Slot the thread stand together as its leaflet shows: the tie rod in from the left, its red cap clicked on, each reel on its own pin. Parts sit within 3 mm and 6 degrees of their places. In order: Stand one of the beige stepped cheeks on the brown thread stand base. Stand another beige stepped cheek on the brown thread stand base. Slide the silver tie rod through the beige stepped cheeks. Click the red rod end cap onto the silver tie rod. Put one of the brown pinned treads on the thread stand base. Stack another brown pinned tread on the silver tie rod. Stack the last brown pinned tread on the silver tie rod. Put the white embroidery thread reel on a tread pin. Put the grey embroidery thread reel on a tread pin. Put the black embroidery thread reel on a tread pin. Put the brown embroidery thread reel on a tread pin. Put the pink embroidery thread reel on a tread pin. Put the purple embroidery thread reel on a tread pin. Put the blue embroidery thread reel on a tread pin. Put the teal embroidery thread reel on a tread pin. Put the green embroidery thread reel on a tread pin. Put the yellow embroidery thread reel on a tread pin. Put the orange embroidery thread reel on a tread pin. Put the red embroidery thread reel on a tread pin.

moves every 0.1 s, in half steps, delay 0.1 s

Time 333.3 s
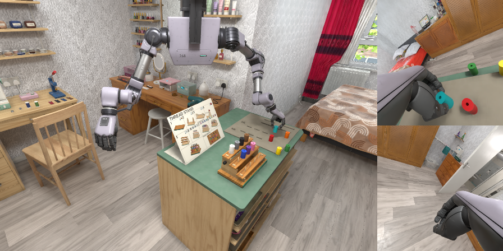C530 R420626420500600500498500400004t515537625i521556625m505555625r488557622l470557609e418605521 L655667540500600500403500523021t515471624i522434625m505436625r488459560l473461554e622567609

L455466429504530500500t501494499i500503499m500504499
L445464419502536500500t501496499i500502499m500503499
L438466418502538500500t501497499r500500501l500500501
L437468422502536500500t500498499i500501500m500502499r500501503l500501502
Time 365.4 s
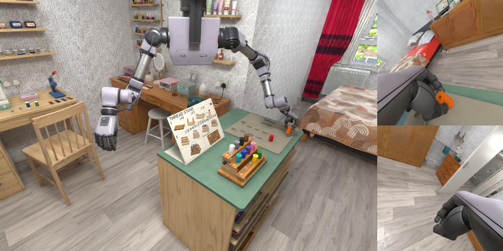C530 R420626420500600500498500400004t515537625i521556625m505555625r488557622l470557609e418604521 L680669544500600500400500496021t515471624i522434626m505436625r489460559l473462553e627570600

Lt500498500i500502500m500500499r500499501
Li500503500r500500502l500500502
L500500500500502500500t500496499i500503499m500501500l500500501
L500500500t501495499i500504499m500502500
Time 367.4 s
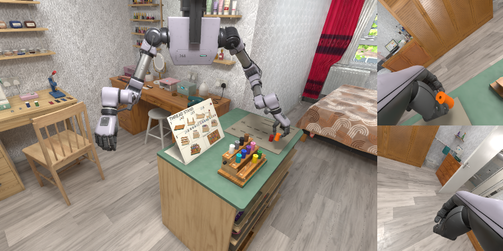C530 R420626420500600500498500400004t515537625i521556625m505555625r488557622l470557609e418605521 L639658500497600505425494566022t515472624i522435625m505436625r488459560l473461554e615588595

L432484434496536502500
L430484435496536502500t500496499i500503499
L430486435498536500500r500500501l500500501
L432486436498536500500
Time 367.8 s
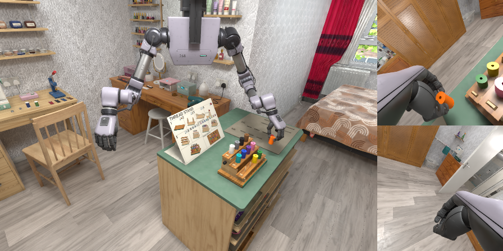C530 R420626420500600500498500400004t515537625i521556625m505555625r488557622l470557609e418605521 L624655486497600504446495584022t515472624i522435625m505436625r488459560l473461554e604600588

L430488437496538500500t501495499
L434490438496536500500t501494499i500504500m500502499
L432494436496536500500r500500499l500500499
L434496440498536500500
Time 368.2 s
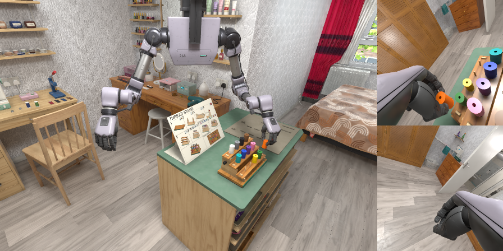C530 R420626420500600500498500400004t515537625i521556625m505555625r488557622l470557609e418605521 L609653472498600502471497596021t515472624i522434626m505436625r488459561l473461555e590610576

L436498444498536500500t500495499
L436500444498536500500t500496499i500503499m500501500
L440504448498536500500t500497500r500500501l500500501
L449508455498536498500t501498500i500502499m500501500r500501502
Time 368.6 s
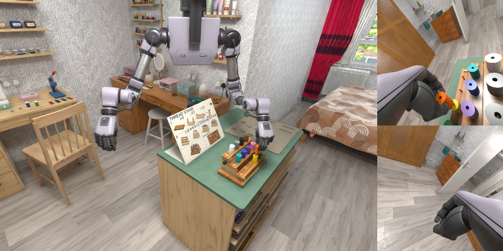C530 R420626420500600500498500400004t515537625i521556625m505555625r488557622l470557609e418605521 L595652459498600501498499600022t515472624i522435626m505436625r488459560l473461554e578614562

L457510463498534498500m500501500l500501502
L466514472498530498500m500499500r500501502l500501502
L481524483498520498500t500498499r500500502
L492532495500508500500l500500501
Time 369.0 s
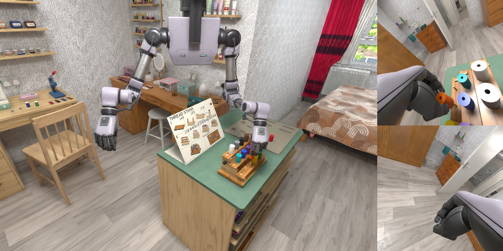C530 R420626420500600500498500400004t515537625i521556625m505555625r488557622l470557609e418605521 L586655452500600500522500597023t515473625i522435625m505436625r489460562l473462556e572615553

L498522498r500500502l500500501
L500508500t500495500m500502500r500500501
L500500500t501492498i500504499m500503499r500500499l500500499
Lt501491498m500503499r500500497l500500498
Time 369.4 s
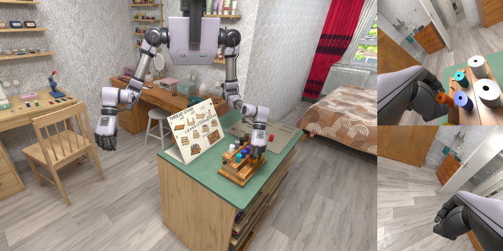C530 R420626420500600500498500400004t515537625i521556625m505555625r488557622l470557609e418605521 L586659452500600500524500597022t515473625i522435625m505436625r489460564l473462557e571615552

L500502500t501495498m500502499l500500498
L502508500498500498500t500497500i500503500m500501500r500499498l500499498
L502514500498500494500l500499499
L500518500t501495499
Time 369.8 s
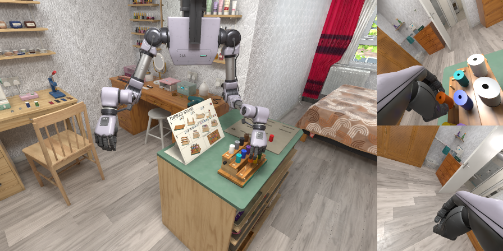C530 R420626420500600500498500400004t515537625i521556625m505555625r488557622l470557609e418605521 L586660452501600499524500597022t515473624i522435626m505436625r489459561l473462555e571615552

L500516500t501496499
L502510500t501497499r500500501l500500501
hold
L500500500t500498500i500502499r500501502l500501502
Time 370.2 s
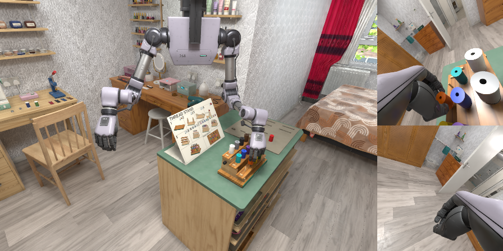C530 R420626420500600500498500400004t515537625i521556625m505555625r488557622l470557609e418605521 L586663451503600499524500597022t515473624i522435626m505436625r488459561l473461555e570615552

Lm500500499
L500502500t500498500r500501502
L500512500l500500501
L500520500m500500501
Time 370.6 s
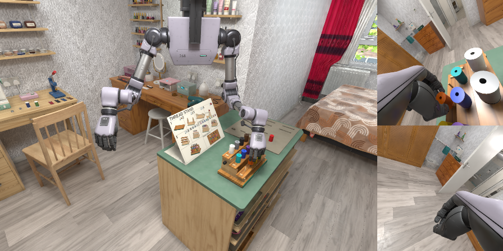C530 R420626420500600500498500400004t515537625i521556625m505555625r488557622l470557609e418605521 L586664451503600499524500597023t515473625i522435625m505436625r489460563l473462557e570615552

L500524500r500500501l500500501
L500522500
L500514500l500500501
Lt500499500i500501500
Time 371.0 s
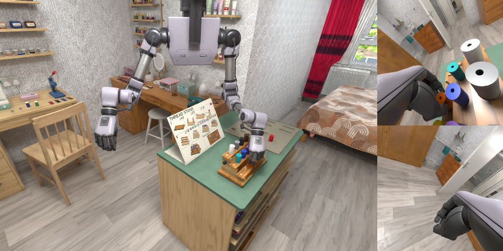C530 R420626420500600500498500400004t515537625i521556625m505555625r488557622l470557609e418605521 L586669451503600499524500597023t515473625i522435625m505435626r489460564l473462558e570615552

hold
Lt500501500i500499500l500500499
Lm500499500
Lt500501500i500499500m500498500
Lt500501500i500499500m500498500
Lt500503500i500497500m500496500
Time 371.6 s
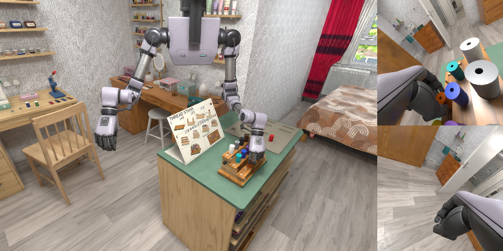C530 R420626420500600500498500400004t515537625i521556625m505555625r488557622l470557609e418605521 L586669451503600499524500597025t515474625i522433626m505435626r489460564l473462557e570615552

Lt500504500i500495500m500495500r500500501l500500501
Ll500500502
Li500498500r500500501
Lr500500501
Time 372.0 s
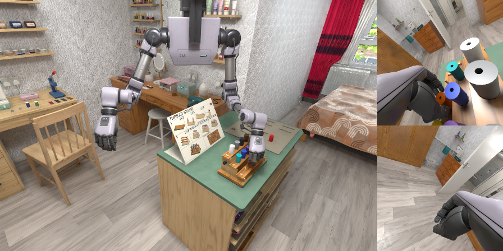C530 R420626420500600500498500400004t515537625i521556625m505555625r488557622l470557609e418605521 L586669451503600499524500597033t515478625i523429626m505429626r489460565l473462558e570615552

Lt500500499
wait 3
L500478500
L504458502500504500500
L521460509500514502500
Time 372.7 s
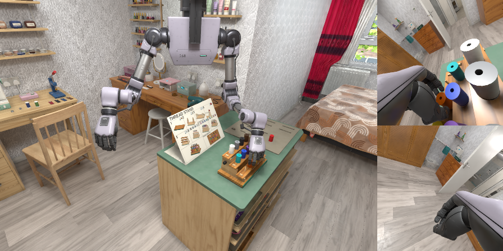C530 R420626420500600500498500400004t515537625i521556625m505555625r488557622l470557609e418605521 L586667451503600499524500597034t515478624i523428626m505429626r489460566l473462559e570615552

L537470520500524504500
L555480540500532504500
L566490558500536506500
L573498573502536506500
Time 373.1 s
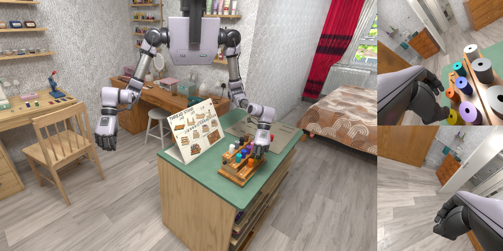C530 R420626420500600500498500400004t515537625i521556625m505555625r488557622l470557609e418604521 L593660456501600498539501592034t515478624i523428626m505429626r489460566l473462559e583613556

L573502577504532504500
L569506580504530502500
L568510582502530502500t500502501i500498500m500498500
L568514586502528502500
